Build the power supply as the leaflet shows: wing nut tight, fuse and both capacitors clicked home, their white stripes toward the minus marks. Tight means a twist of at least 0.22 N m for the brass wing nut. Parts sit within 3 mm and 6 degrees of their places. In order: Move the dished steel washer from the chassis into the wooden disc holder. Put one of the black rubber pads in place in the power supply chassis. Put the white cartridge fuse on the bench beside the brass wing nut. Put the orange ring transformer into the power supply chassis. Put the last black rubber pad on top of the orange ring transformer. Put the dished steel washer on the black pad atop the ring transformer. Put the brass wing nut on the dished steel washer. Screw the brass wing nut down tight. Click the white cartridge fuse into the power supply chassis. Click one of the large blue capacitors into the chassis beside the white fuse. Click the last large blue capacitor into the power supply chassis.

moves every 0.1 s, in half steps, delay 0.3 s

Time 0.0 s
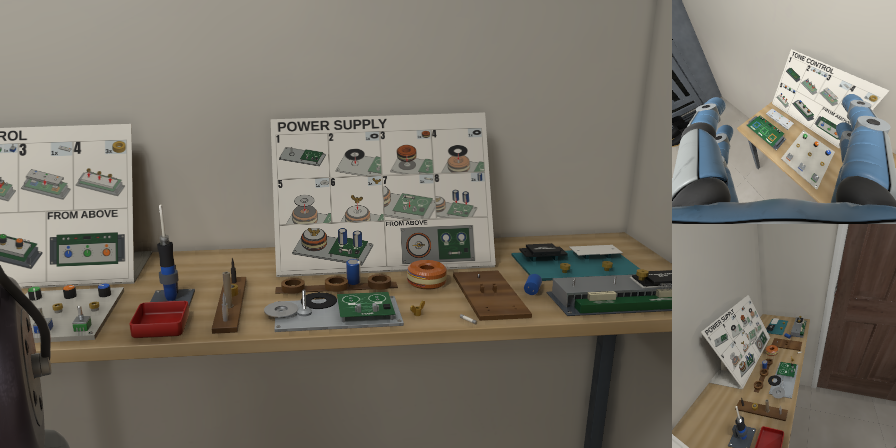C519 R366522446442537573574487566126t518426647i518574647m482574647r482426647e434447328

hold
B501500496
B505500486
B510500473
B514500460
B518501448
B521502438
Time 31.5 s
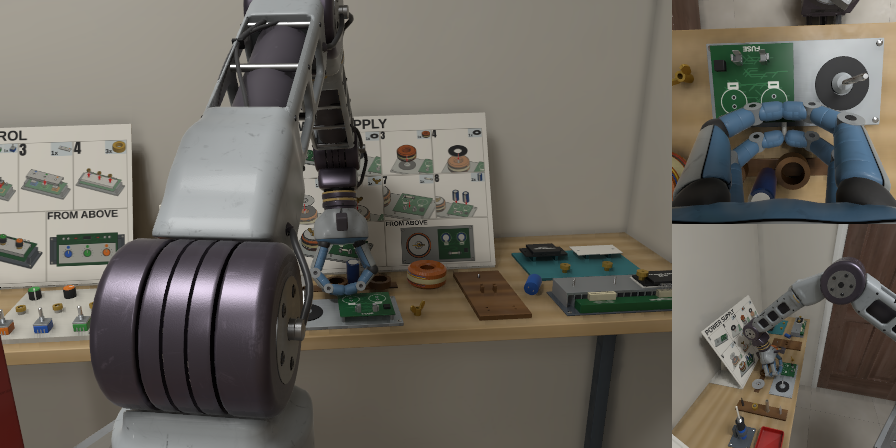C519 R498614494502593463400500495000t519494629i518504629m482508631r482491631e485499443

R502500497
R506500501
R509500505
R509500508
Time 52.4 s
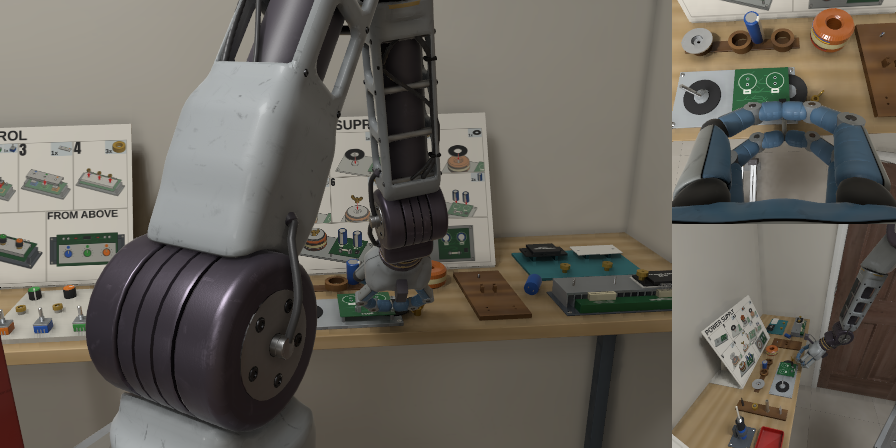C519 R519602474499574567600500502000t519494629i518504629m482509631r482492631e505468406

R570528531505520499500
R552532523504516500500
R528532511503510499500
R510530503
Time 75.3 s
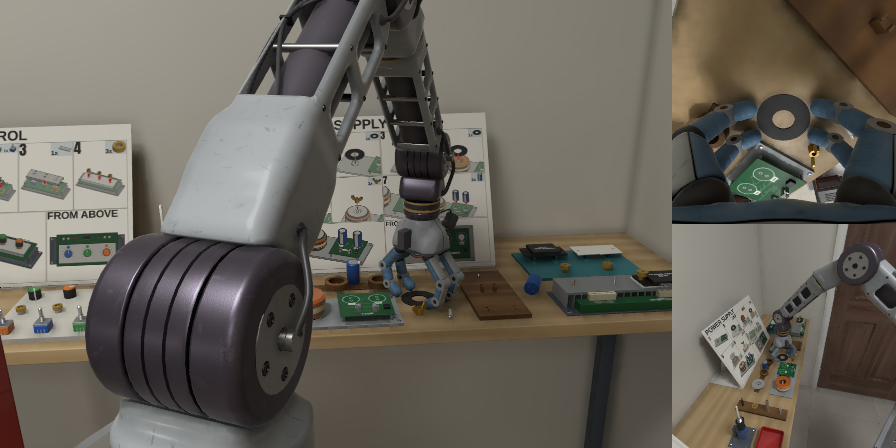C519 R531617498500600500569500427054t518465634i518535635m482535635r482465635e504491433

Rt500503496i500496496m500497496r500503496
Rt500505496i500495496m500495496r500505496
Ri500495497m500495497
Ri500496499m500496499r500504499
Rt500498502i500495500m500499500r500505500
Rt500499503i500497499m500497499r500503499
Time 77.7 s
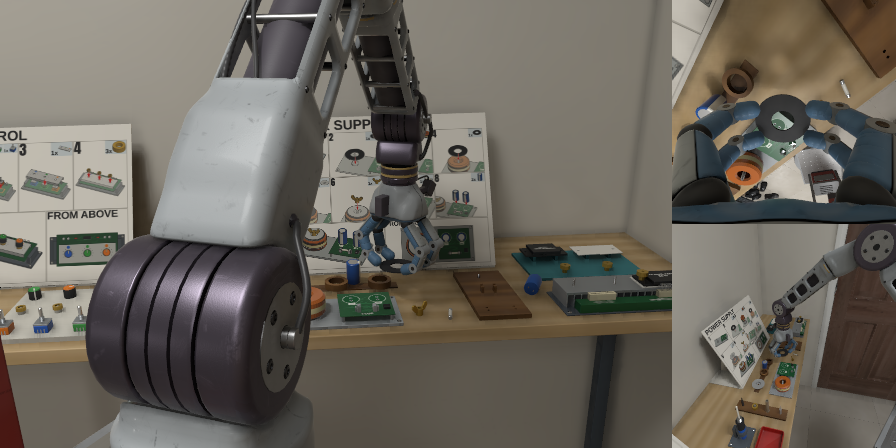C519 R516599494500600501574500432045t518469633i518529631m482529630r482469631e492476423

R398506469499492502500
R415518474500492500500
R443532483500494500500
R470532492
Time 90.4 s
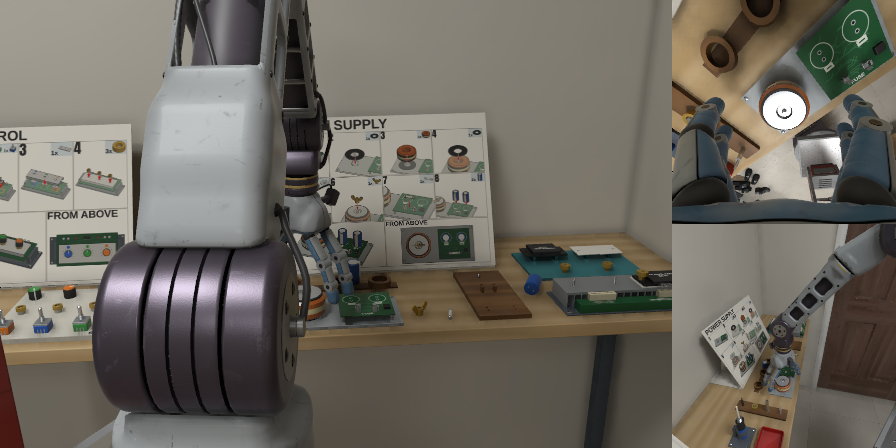C519 R482601484500600501580500440126t519426646i518574646m482574647r482426646e477470419

R610482501498516499500t500507500i500490500m500490500r500510500
R617492501498516499500t500505500i500489500m500489500r500510500
R616502500498518499500t500504500i500489500m500489500r500511500
R609510498499518497500t500505500i500489500m500489500r500511500
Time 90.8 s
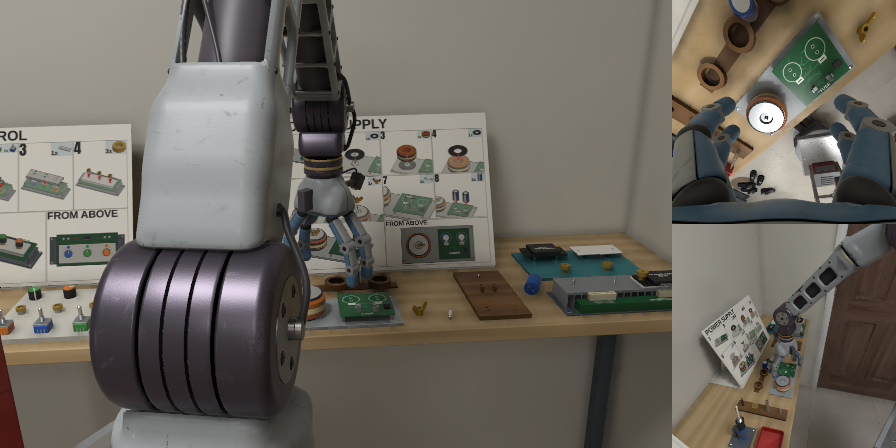C519 R498594484501600500574500433104t519441647i518561647m482562647r482438647e485468415

R592520500499514497500t500506500i500489500m500489500r500512500
R563534499498510499500t500507500i500489500m500489500r500512500
R535534499498506499500t500508500i500488500m500489500r500512500
R513518501t500508500i500488500m500489500r500511500
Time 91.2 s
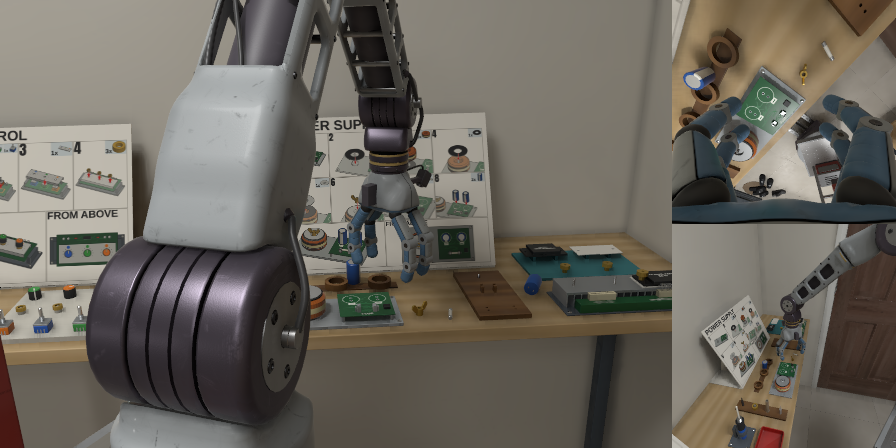C519 R522595484501600499565499424085t519447647i518548646m482549647r482452647e497472417

Rt500508500i500488500m500488500r500511500
R500500500t500508500i500489500m500488500r500511500
Rt500509500i500495500m500495500r500505500
Rt500510500i500496500m500495500r500505500
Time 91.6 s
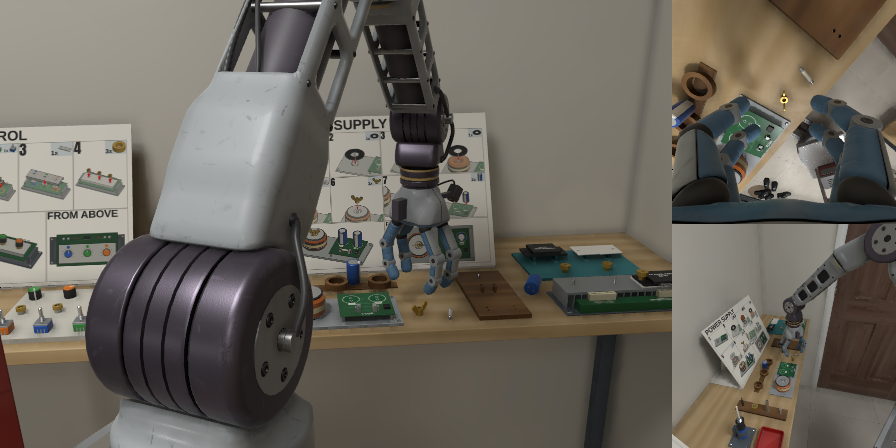C519 R529600484501600498562498421061t519457647i518534647m482536647r482465647e500475419

Rt500511500
Rt500502499i500494499m500493498r500506499
Rt500509497i500484495m500483495r500516495
R500508500t500503500i500498500m500497500r500502500
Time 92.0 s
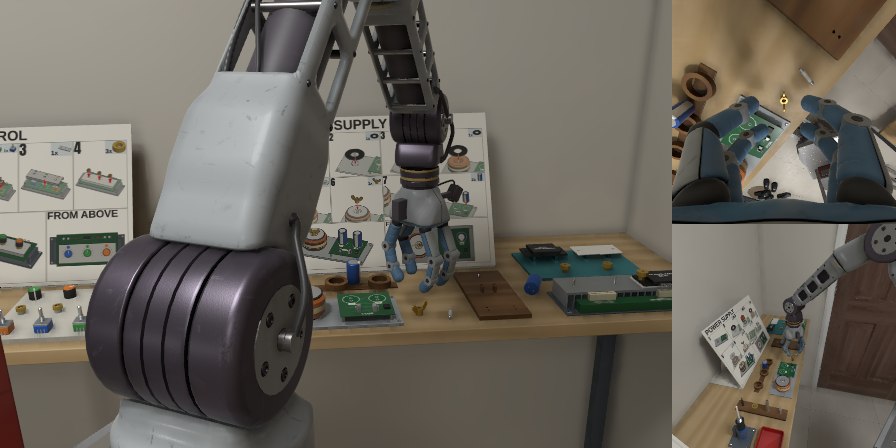C519 R529600484502600498562498422042t519468647i518526647m482527647r482474647e500475419

R501526498502502501500t500506501i500499501m500499501r500501501
R503540499t500506501i500501502m500500502r500500502
R503542499t500509501i500498501m500497501r500503501
R501538498500502500500t500504500i500496500r500504500
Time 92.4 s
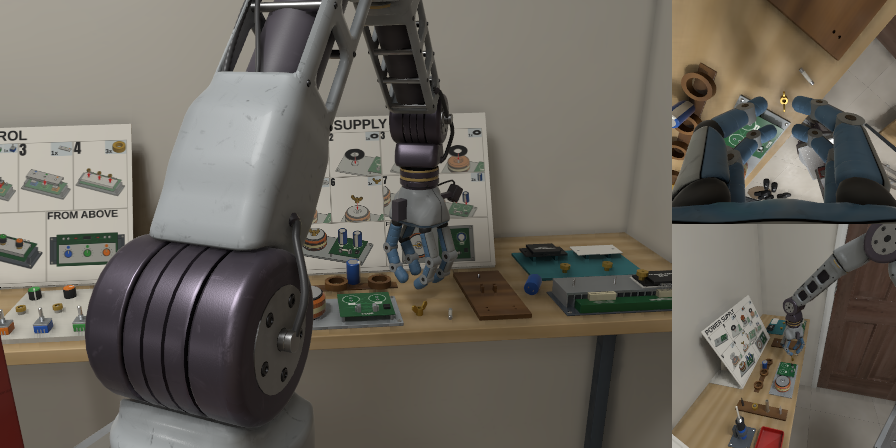C519 R529601484502600498562498421026t519476646i518518645m482517645r482482645e500476420

R501530498i500499500m500499500r500501500
R500522500t500507497i500489496m500488496r500511496
Rt500501500i500500501m500499500r500501500
Rt500501500i500498500m500497500r500502500
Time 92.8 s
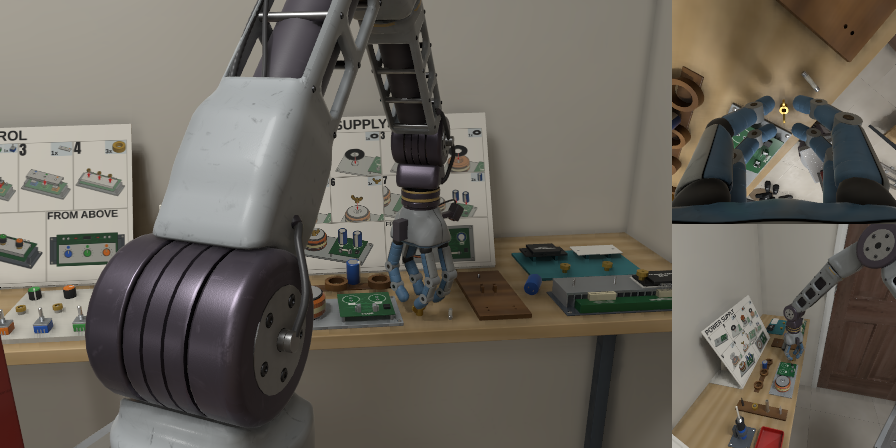C519 R529610483501600499561498420018t519483647i518517646m482516647r482484646e502480424

Rt500498502i500503502m500505502r500496502
Rt500500501
Rt500514497i500488496m500488496r500512496
Ri500488496m500488495r500512496
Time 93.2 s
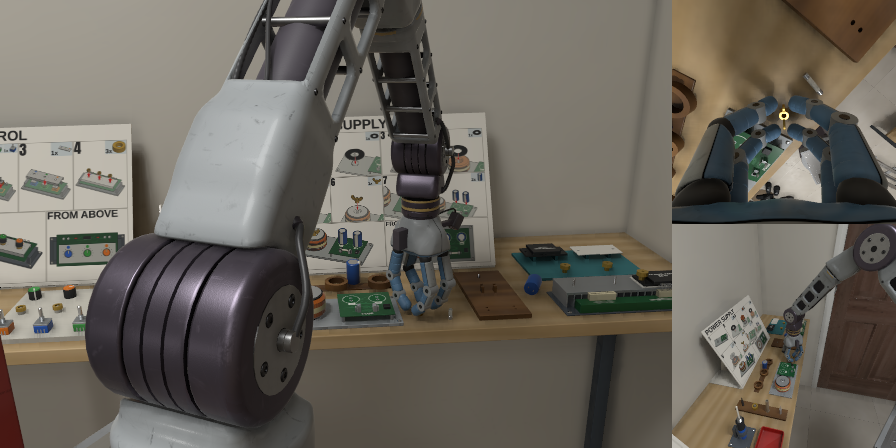C519 R529612484501600499561498420013t519485647i518514646m482513646r482487646e502481424

Ri500489496m500489496r500511496
Rt500508496i500489495m500490495r500510495
Rt499510495i500487494m500487494r500513494
Ri500487493m500487493r500513493
hold
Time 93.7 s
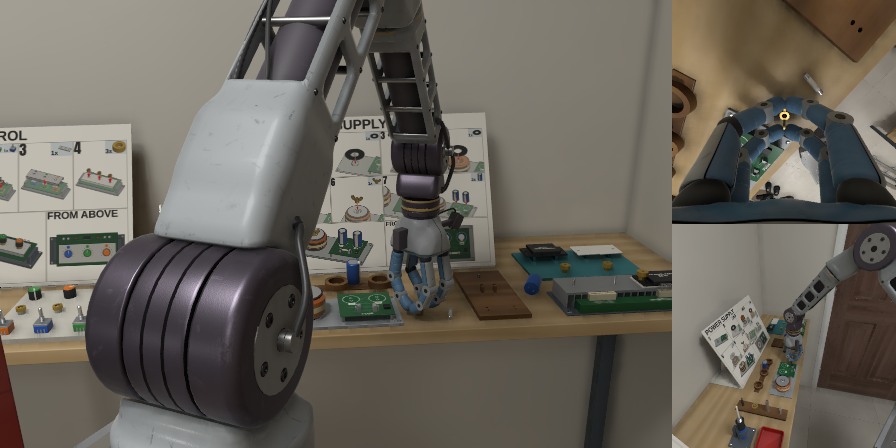C519 R529612483501600499561498420000t519494645i518508645m482507644r482493644e502481424

hold
hold
hold
R484474500503488499500
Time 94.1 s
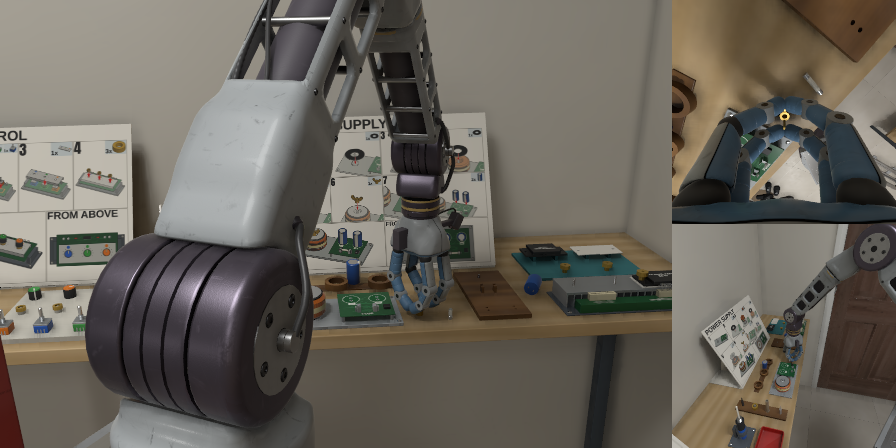C519 R529612483501600499561498420000t518495645i518507644m482507644r482493644e502481424

R463452500503476499500
R437452501500462500500
R418470502499450502500
R407476502499446502500
R407478502500446500500
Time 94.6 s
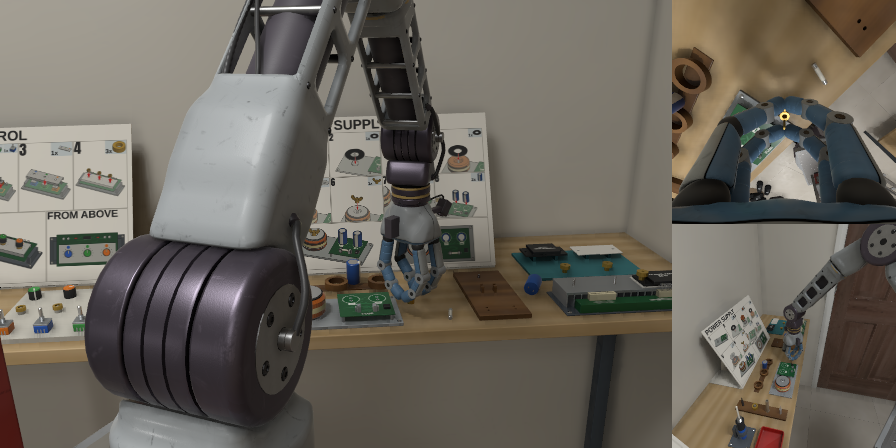C519 R522604484502600500573499432000t518495645i518507644m482507644r482493644e497476421

R407480502500446500500
R409480498501446503500
R412482500501448503500
R419488500500452500500
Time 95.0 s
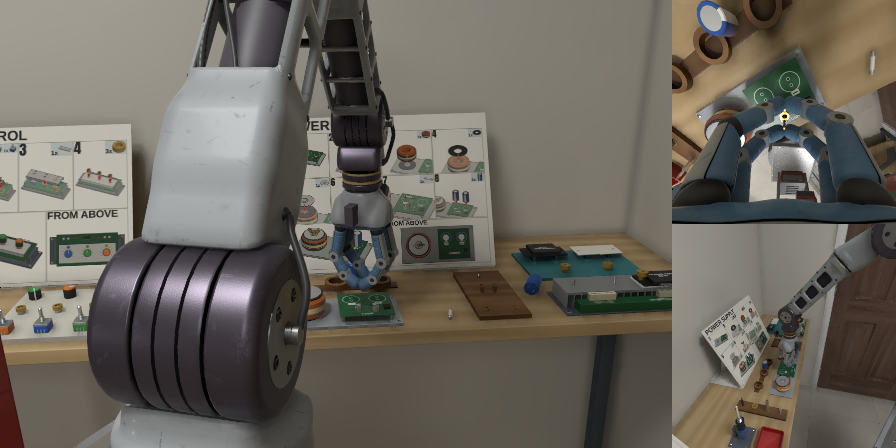C519 R501599484502600501594499466000t518495645i518507644m482507644r482493644e486471418

R439502502499462502500
R460514502499476502500
R481512501499490502500
R493504500
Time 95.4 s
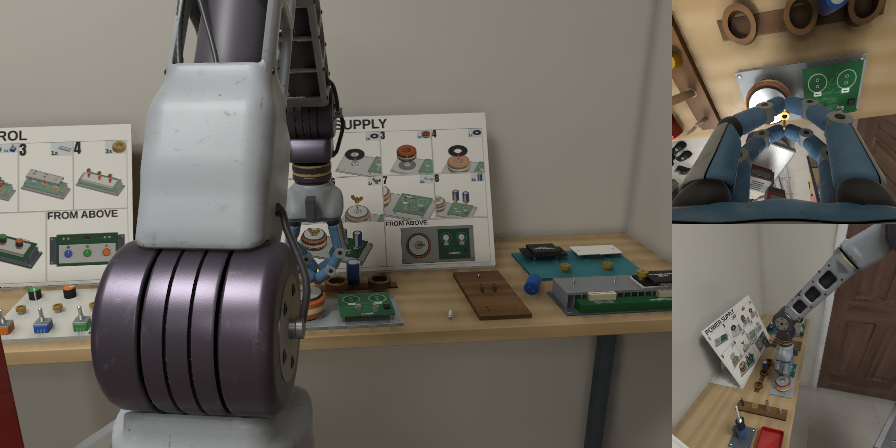C519 R484597484501600501600499501000t518495645i518507644m482507644r482493644e478469416

R500500500
hold
hold
R500502500501500503500
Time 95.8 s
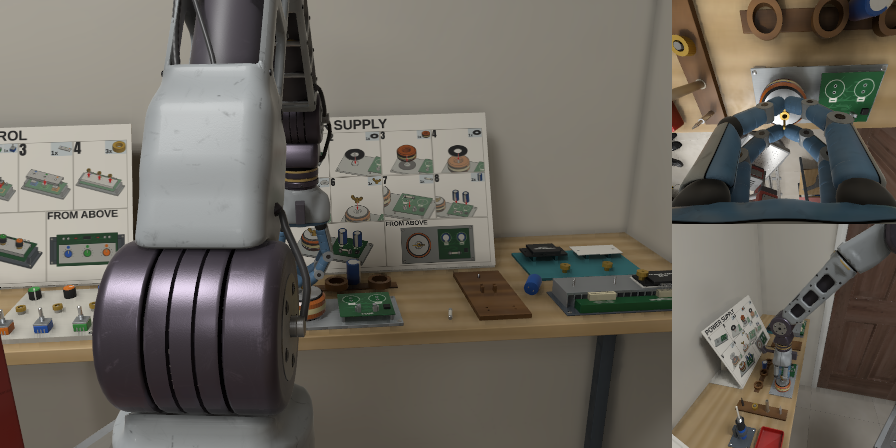C519 R482599484500600501600500505000t518495645i518507644m482507644r482493644e477469418

R498504499500500504500
R500506500
R500506500
R500504500
R500504500
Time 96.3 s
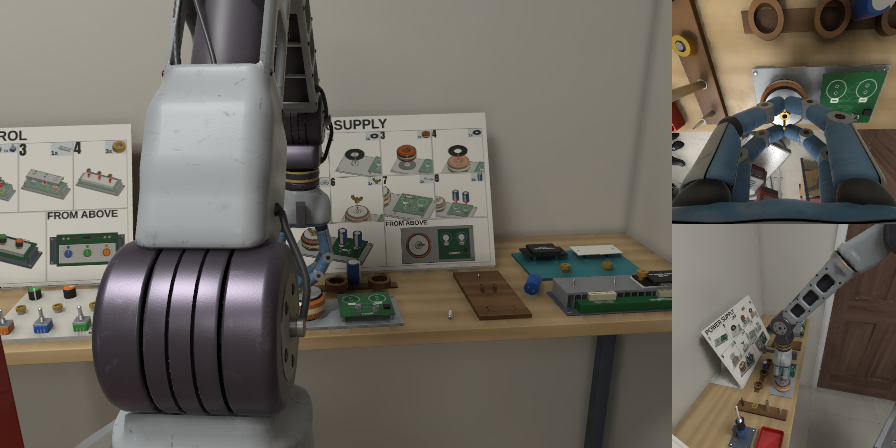C519 R482599484498600501600502505000t518495645i518507644m482507644r482493644e477470418

R500504500
R500504500
R500504500
R500504500
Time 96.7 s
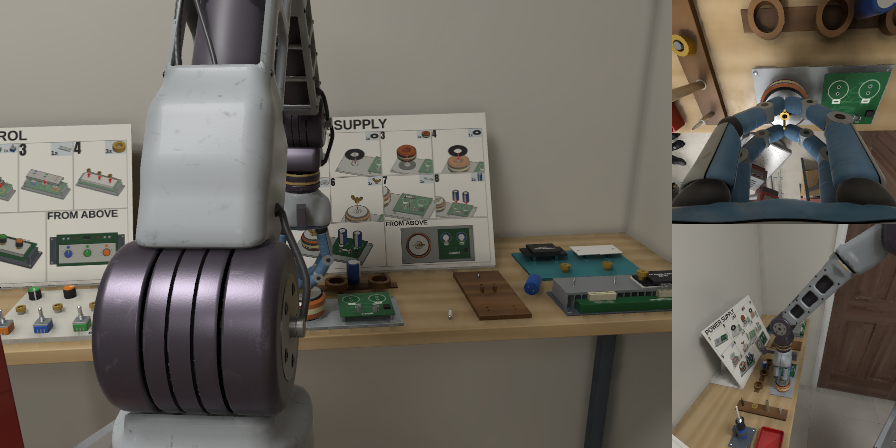C519 R482600484498600501600502505000t518495645i518507644m482507644r482493644e477470419

R500504500
hold
R500500500
hold
hold
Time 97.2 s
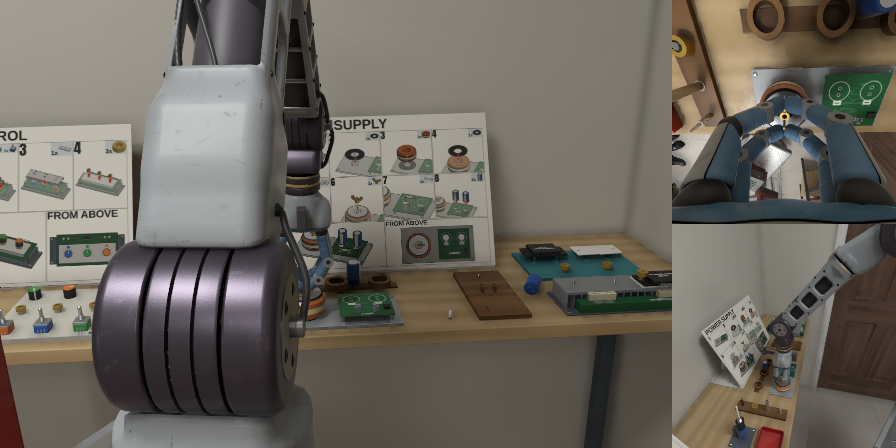C519 R482601484498600501600502505000t518495645i518507644m482507644r482493644e477470419

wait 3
R501500498499542502500
R501500498497586501500
R500500500497602501500
R498500499497604501500
R499500497497604501500
R499500497496604500500
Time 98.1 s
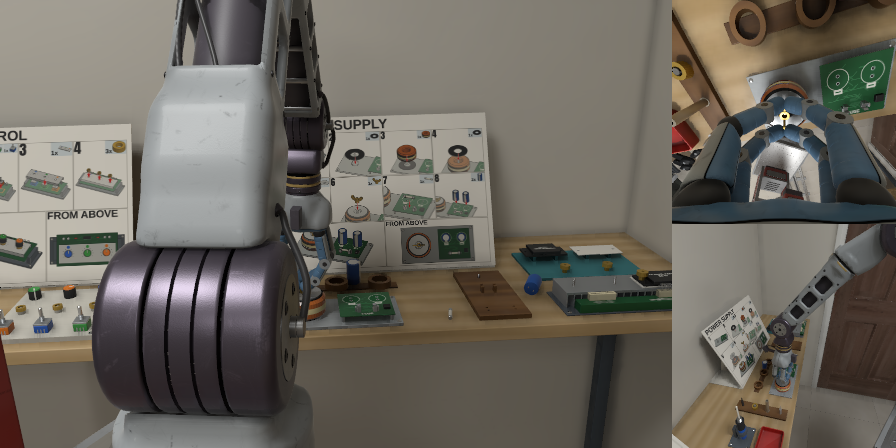C519 R482601484498600501594502466000t518495645i518507644m482507644r482493644e477470419

R498500499496604500500
R498500499497596501500
R498500499498560499500
R498500499500522500500
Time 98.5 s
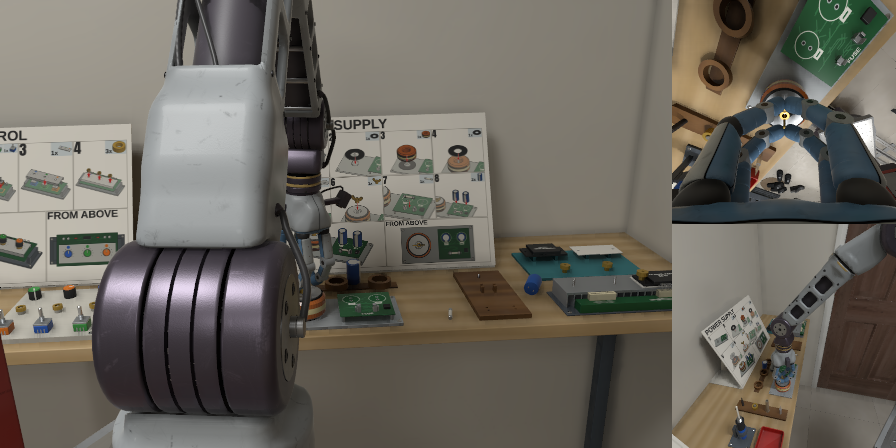C519 R482601484498600500543501410000t518495645i518507644m482507644r482493644e477470419

hold
hold
Rt500492501i500508501m500509501r500491501
Rt500490499i500506499m500508500r500492500
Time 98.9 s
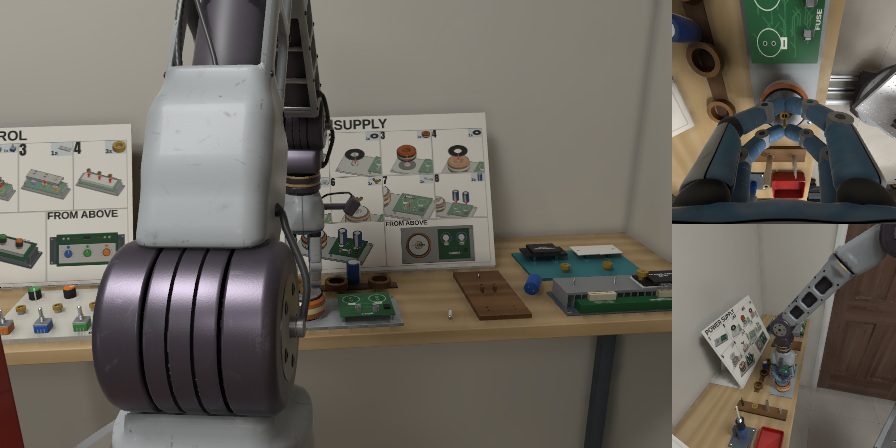C519 R482601484498600501507501400000t518495645i518507644m482507644r482493644e477470419

Rt500491497i500506499
Rt500488499i500508500m500507501r500493501
Rt500486502i500511502m500502502r500497502
Rt500490503i500512503r500500502
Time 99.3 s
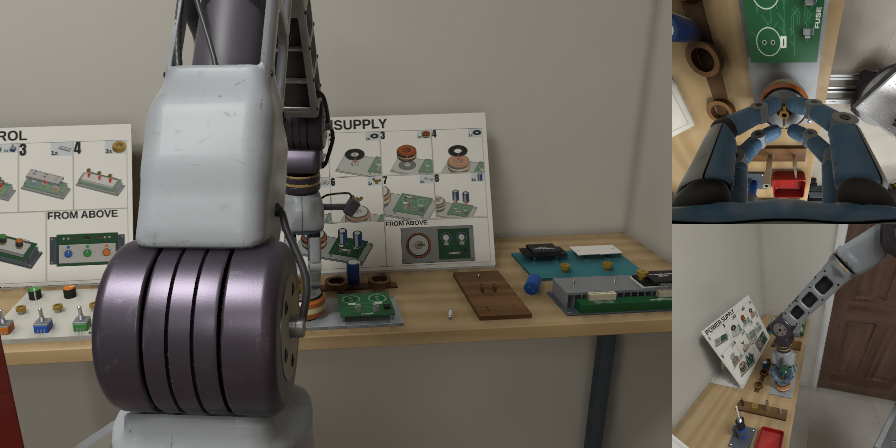C519 R481601484498600501508501400010t518487644i518513643m482513644r482487644e477470419

Rt500495503r500502502
Ri500504502m500499501
Rm500499501
hold
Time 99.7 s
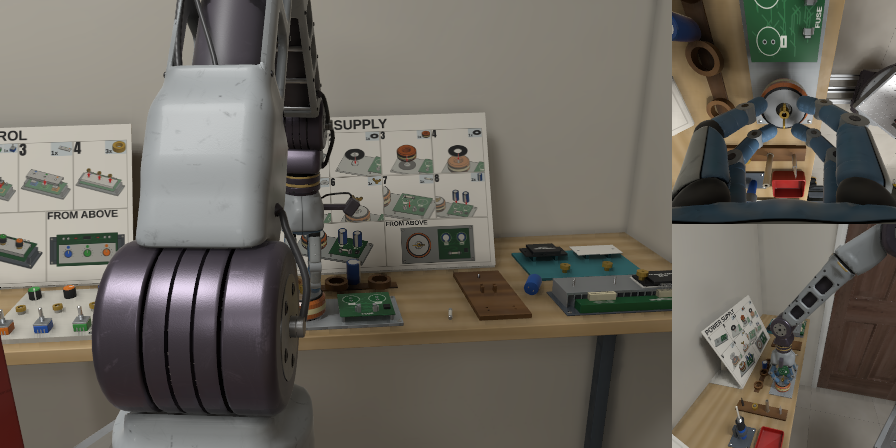C519 R482601484498600501508501400035t518474646i518525646m482516646r482484646e477470419

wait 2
R501486498499486497500t500504500i500496500m500496500r500504500
R501474498498468496500t500506500i500495500m500495500r500505500
R500480500499436497500t500506500i500495500m500494500r500505500
R501494503501408498500t500506500i500495500m500494500r500505500
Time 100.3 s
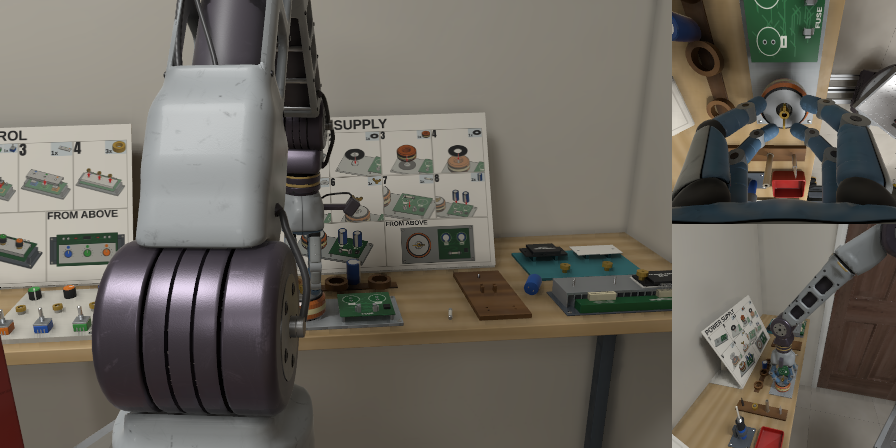C519 R482600484498600501512501401035t518474647i518525647m482514647r482486647e477470418

R500500500500396500500t500506500i500495500m500494500r500505500
R500500500500394500500t500506500i500495500m500495500r500505500
R500500500500392500500t500506500i500495500
R500500500500392500500t500506500i500495500
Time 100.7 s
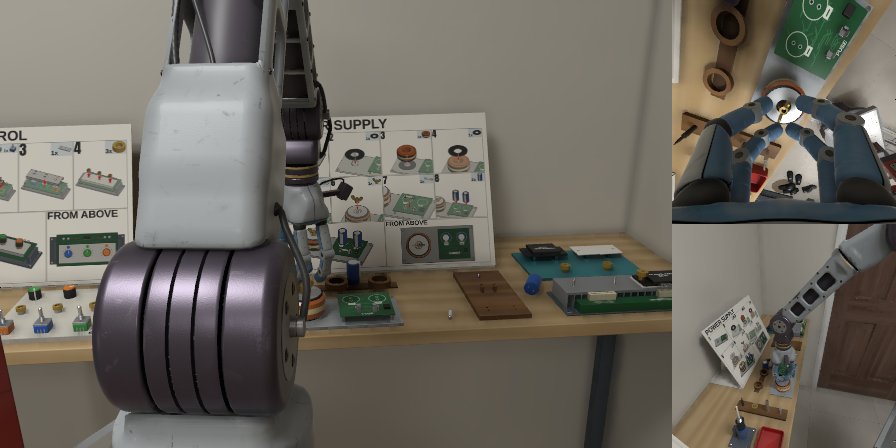C519 R482597484500600500566500425021t518483647i518519647m482507647r482492647e477469417

R500500500499392502500t500506500i500495500r500503499
R500500500499392502500t500506500i500495500
R500500500502392501500t500506500i500494500
R500500500502392501500i500494500
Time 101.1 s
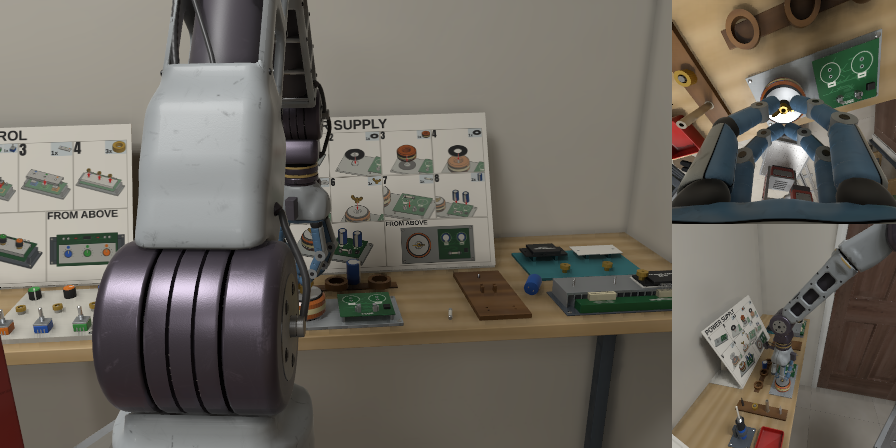C519 R482597484500600500600500496007t518490647i518513647m482507648r482493648e477469417

R500500500500392500500i500494500
R500500500500392500500t500503498i500496498m500494497r500506497
R500500500500392500500t500508496i500490495m500488494r500512494
R500500500500394500500t500514493i500481490m500479489r500521489
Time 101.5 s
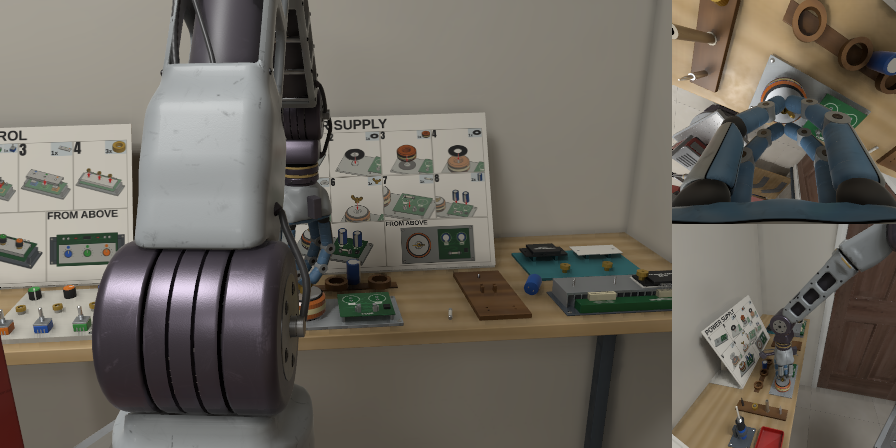C519 R482598484500600500572500569000t518495647i518508648m482507648r482493648e477469417

R500500500500394500500t500525484i500465476m500463474r500537474
R500500500499392502500m500464475r500536476
R500500500499392502500t500522486i500468479m500467477r500533478
R500500500500392500500t500523485i500466477m500464475r500535475
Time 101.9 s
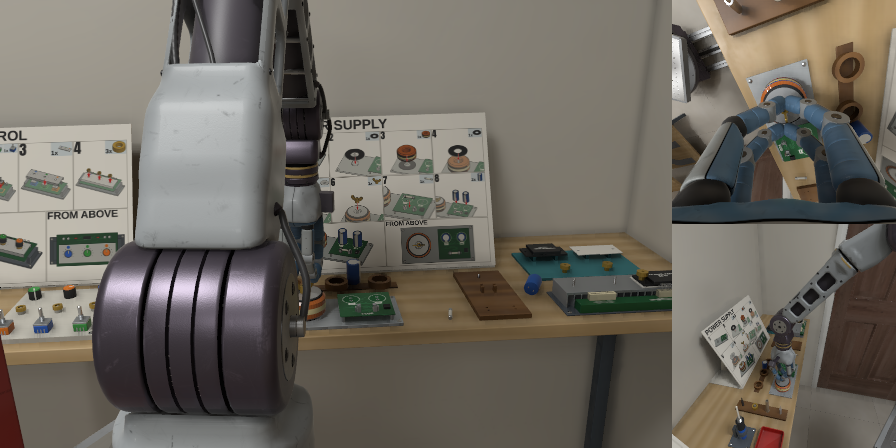C519 R482597484500600500501500600000t518497646i518507646m482505647r482495646e477469417

R500500500500392500500
R500500500500400500500
R500500500500436500500
hold
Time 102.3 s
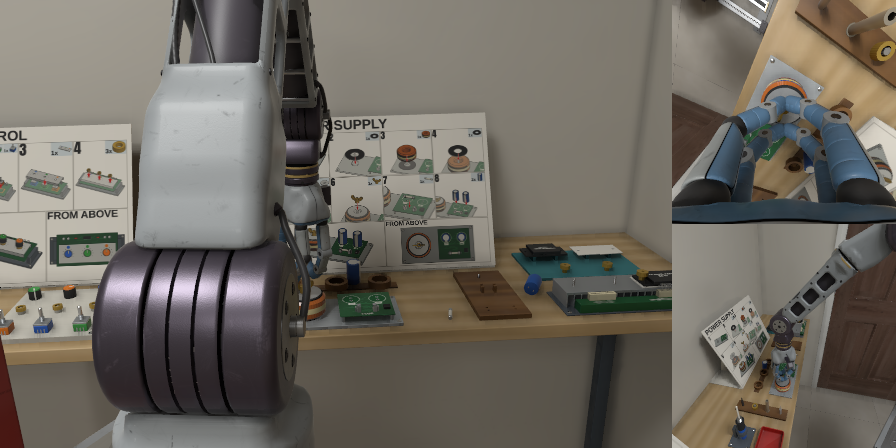C519 R482597484500600500428500570000t518497646i518507646m482505647r482495646e477469417

hold
hold
R500516500
R500530500500508500500
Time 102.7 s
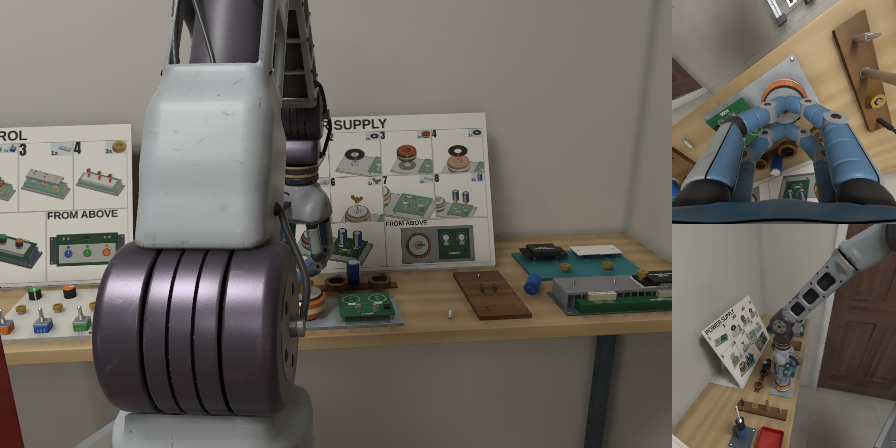C519 R482597484500600500412500547000t518497646i518507646m482505647r482495646e477469417

R500524500500546500500
R500506500500586500500
R500500500500606500500
R500500500500610500500
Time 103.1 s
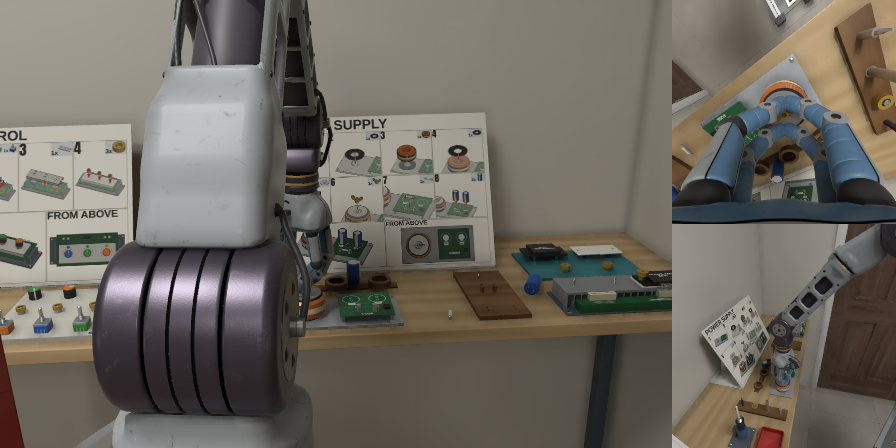C519 R482602484500600500419500559000t518497646i518507646m482505647r482495646e477471419

R500500500500610500500
R500500500500610500500
R500500500500610500500
R500500500498610499500
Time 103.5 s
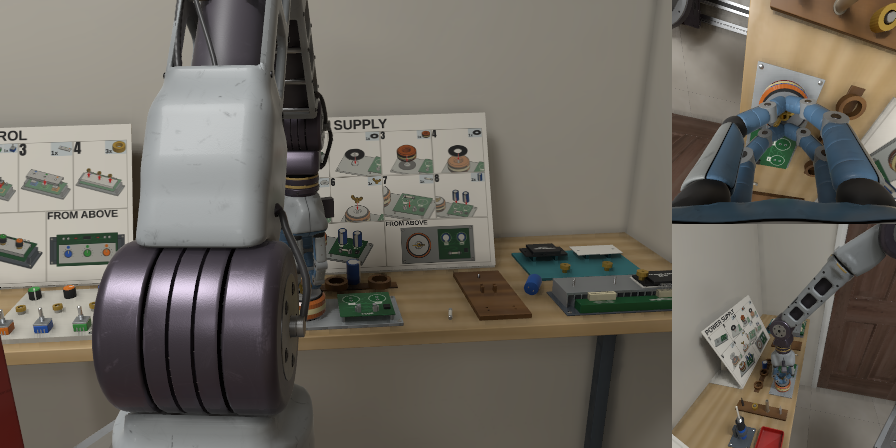C519 R482602484499600500486500599000t518497646i518507646m482505647r482495646e477471419

R500500500498610499500
R500500500501610498500
R500500500501612498500
R500500500500612500500
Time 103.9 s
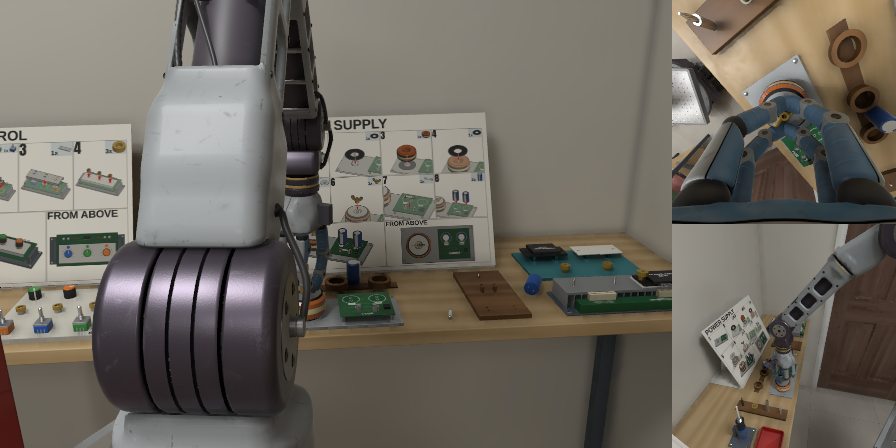C519 R482602484499600499563501578000t518497646i518507646m482505647r482495646e477471419

R500500500500610500500
R500500500500610500500
R500500500500610500500
R501500498498610499500
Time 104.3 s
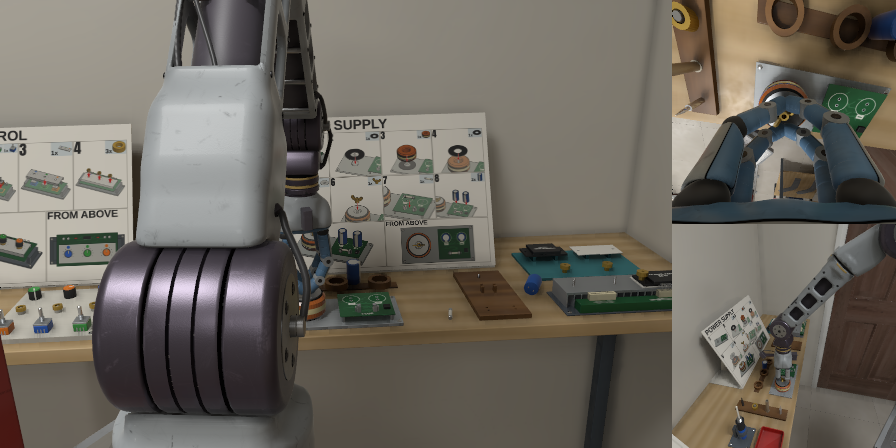C519 R482602484500600500600500506000t518497646i518507646m482505647r482495646e477471419

R500500500498610499500
R500500500500610500500
R500500500501610498500
R500496500500600500500
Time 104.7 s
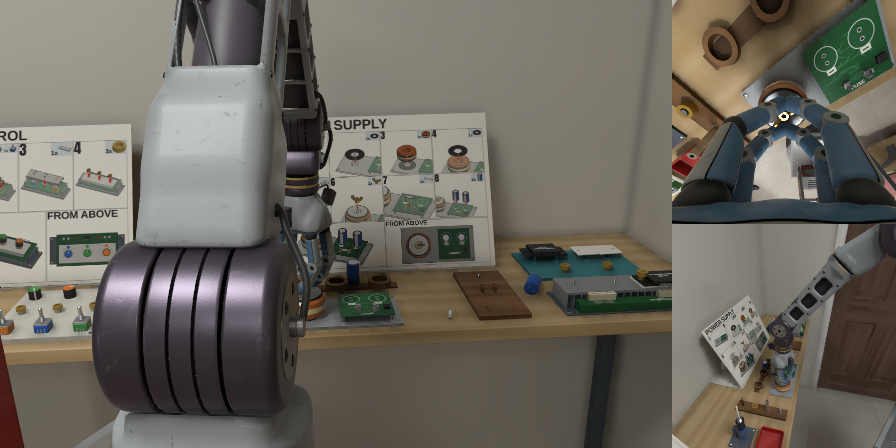C519 R482602484500600500573500431000t518497646i518507646m482505647r482495646e477471419

R500484500500550500500
R500472500500490500500
R500478500500438500500
R500492500500406500500
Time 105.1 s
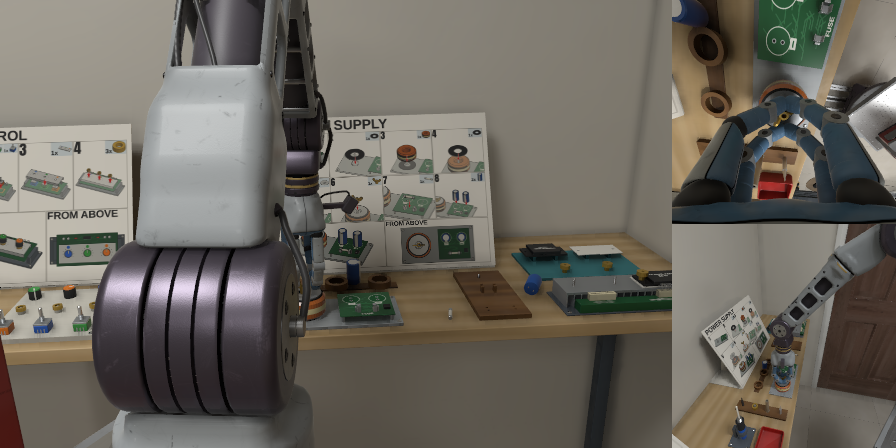C519 R482600484499600500518500402000t518497646i518507646m482505647r482495646e477470418

R500500500500394500500
R500502500500392500500
R500500500500392500500
R500500500500392500500
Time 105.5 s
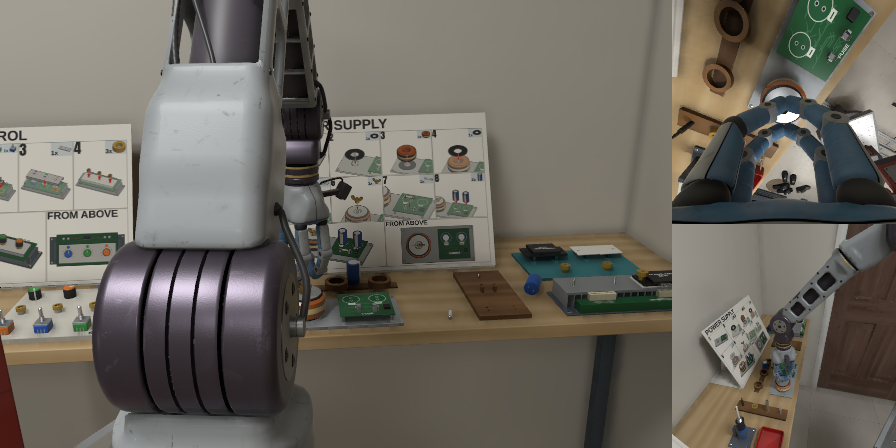C519 R482597484500600500570500429000t518497646i518507646m482505647r482495646e477469417

R500500500500392500500
R500500500500392500500
R500500500499392502500
R500500500499392502500
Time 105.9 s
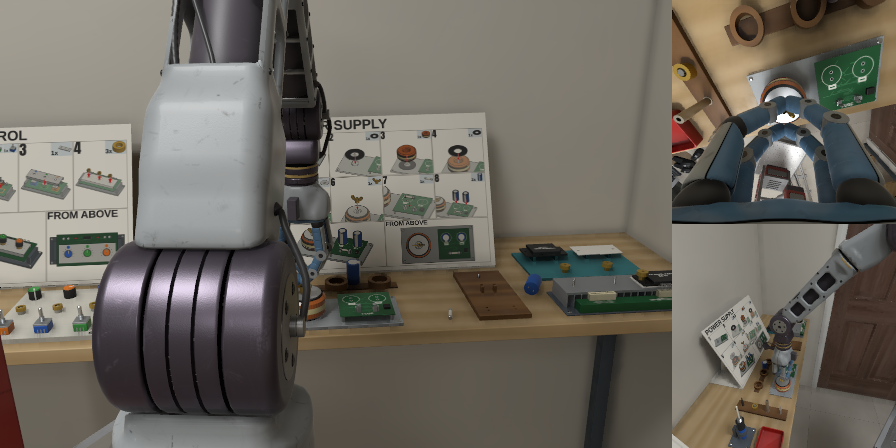C519 R482598484500600500600500501000t518497646i518507646m482505647r482495646e477469417

R500500500500392500500
R500500500502392501500
R500500500500392500500
R500500500500392500500
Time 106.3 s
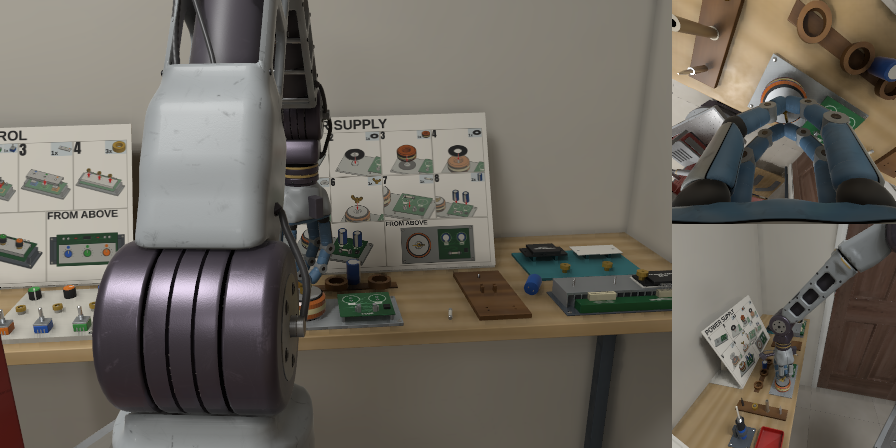C519 R482597484500600500568500573000t518497646i518507646m482505647r482495646e477469417

R500500500499392502500
R502500501499400502500
R500500500500436500500
hold
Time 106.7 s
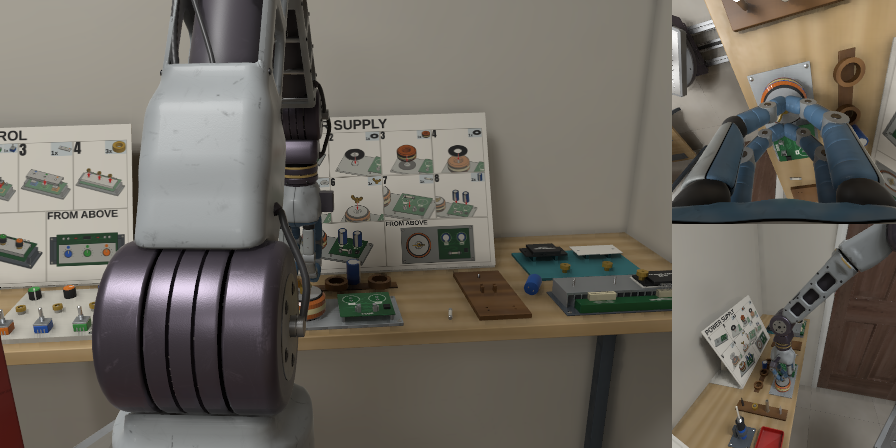C519 R482598484500600500494500600000t518497646i518507646m482505647r482495646e477469417

hold
hold
R500516500500506500500
R500530500500518500500
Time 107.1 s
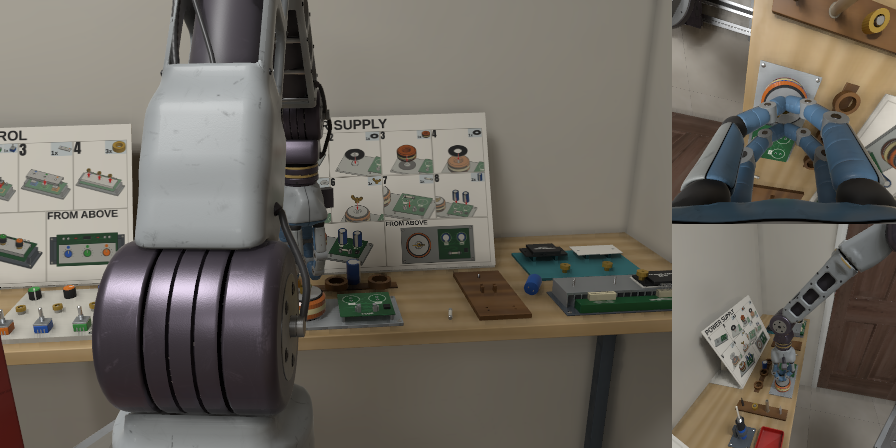C519 R482598484500600500467500594000t518497646i518507646m482505647r482495646e477469417

R500524500500554500500
R500508500500590500500
R500500500500608500500
R500500500500612500500
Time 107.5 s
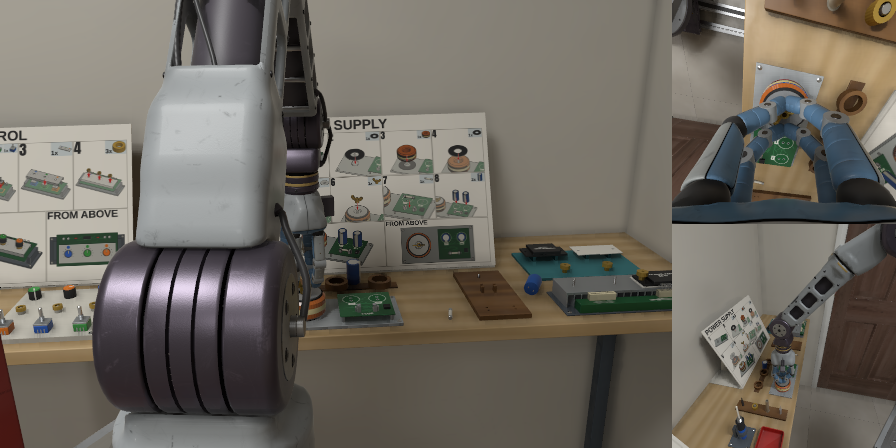C519 R482602484500600500485500599000t518497646i518507646m482505647r482495646e477471419

R500500500500612500500
R500500500500610500500
R500500500500610500500
R500500500498612499500
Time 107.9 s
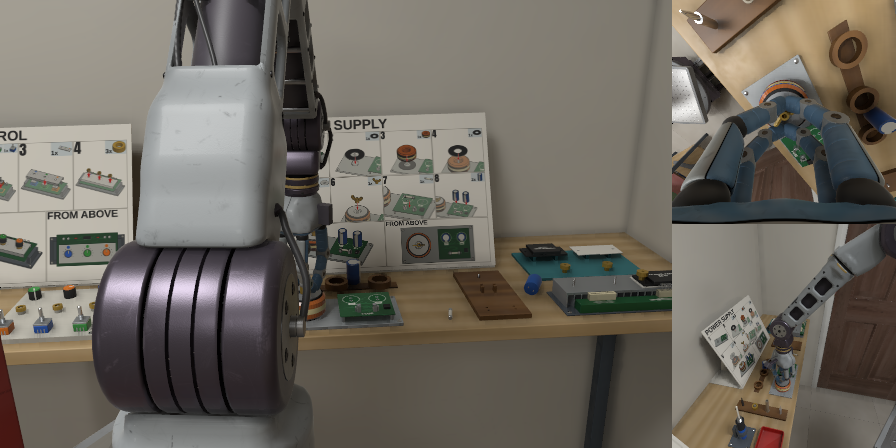C519 R482602484499600500562500578000t518497646i518507646m482505647r482495646e477471419

R502502501498612499500
R500502500501612498500
R500500500501612498500
R500500500500610500500
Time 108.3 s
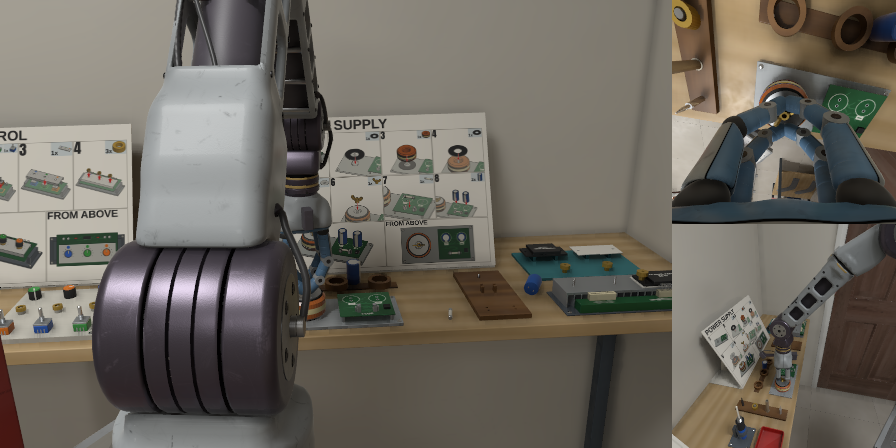C519 R482602484499600500600501508000t518497646i518507646m482505647r482495646e477471419

R500500500500610500500
R500500500498612499500
R500500500498612499500
R500498500500600500500
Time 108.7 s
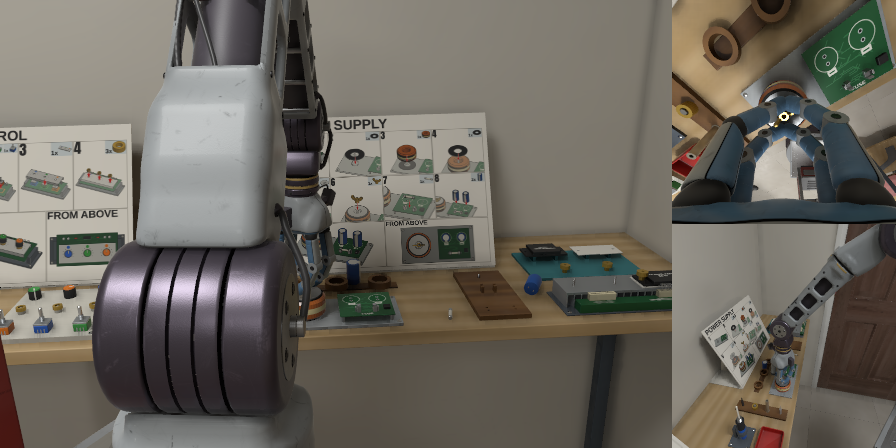C519 R482602484500600500573500432000t518497646i518507646m482505647r482495646e477471419

R500484500500548500500
R500472500500490500500
R500478500500438500500
R500494500500406500500
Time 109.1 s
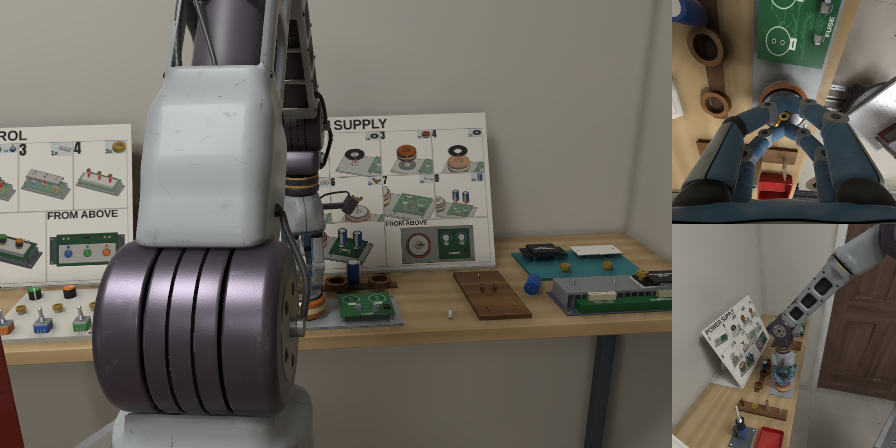C519 R482600484499600500518500402000t518497646i518507646m482505647r482495646e477470419

R500500500500394500500
R500500500500392500500
R500500500500392500500
R500500500500392500500
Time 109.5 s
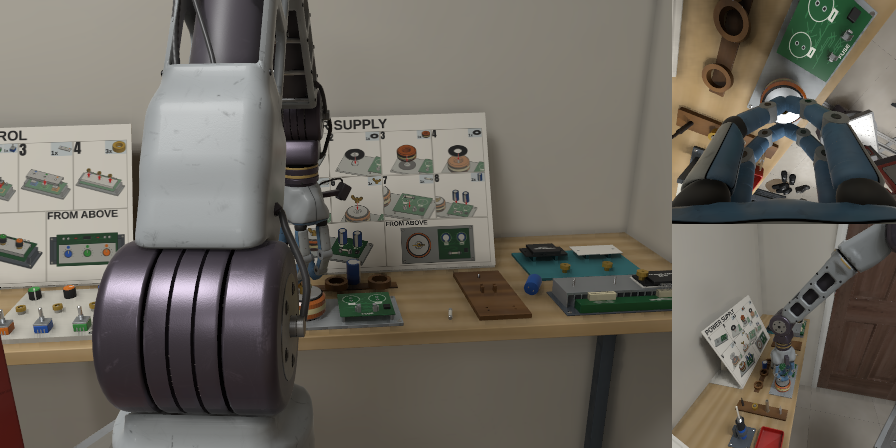C519 R482598484500600500570500429000t518497646i518507646m482505647r482495646e477469417

R500500500501392503500
R500500500499392502500
R500500500500392500500
R500500500500392500500
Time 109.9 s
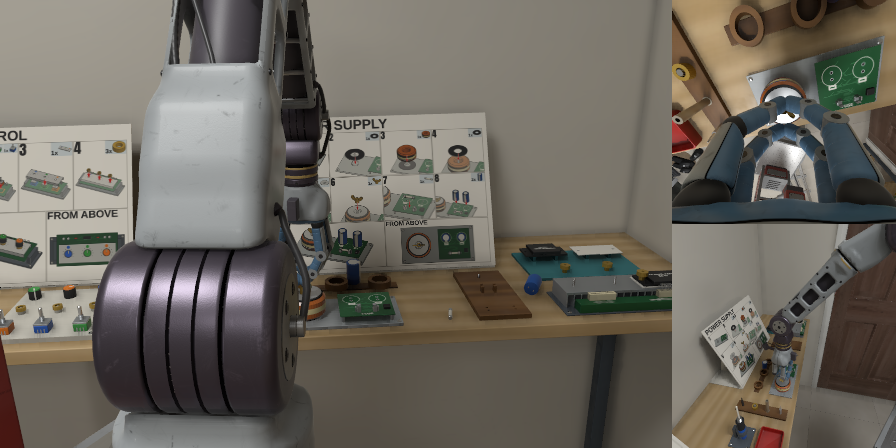C519 R482598484500600500600500502000t518497646i518507646m482505647r482495646e477469417

R500500500500394500500
R500500500500392500500
R500500500499392502500
R500500500499392502500
